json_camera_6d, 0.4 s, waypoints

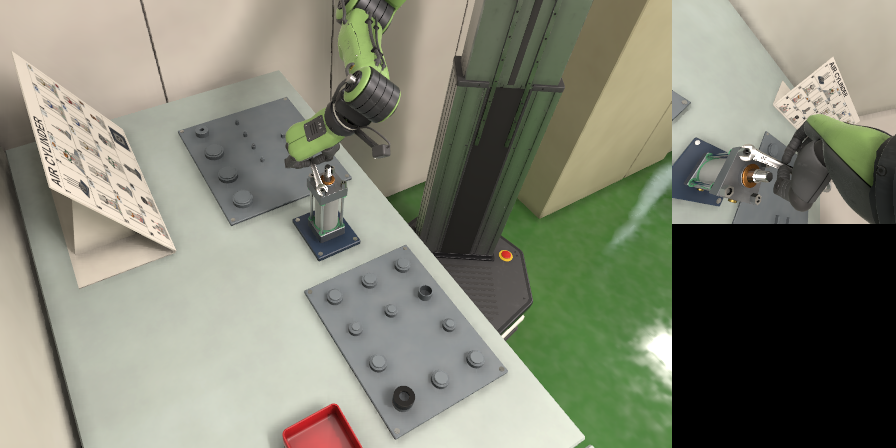R -47 -115 1004, -3 24 97, -97 23 -8, 0, tips 18 36 107, 19 54 107, 7 45 65, -10 42 58. Base. Camera 881, 3 -64 -77
{"arm": {"position": [-0.047, -0.115, 1.004], "rotation": [0.241, 0.944, -0.226, -0.970, 0.227, -0.084], "gripper": 0.000, "thumb": [0.018, 0.036, 0.107], "index": [0.019, 0.054, 0.107], "middle": [0.007, 0.045, 0.065], "ring": [-0.010, 0.042, 0.058]}, "base": [0.000, 0.000, 0.000]}

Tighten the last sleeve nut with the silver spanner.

{"arm": {"position": [-0.050, -0.120, 1.003], "rotation": [0.238, 0.946, -0.219, -0.971, 0.224, -0.087], "gripper": 0.000, "thumb": [0.018, 0.040, 0.104], "index": [0.019, 0.052, 0.106], "middle": [0.007, 0.045, 0.065], "ring": [-0.010, 0.041, 0.058]}, "base": [0.000, 0.000, 0.000]}
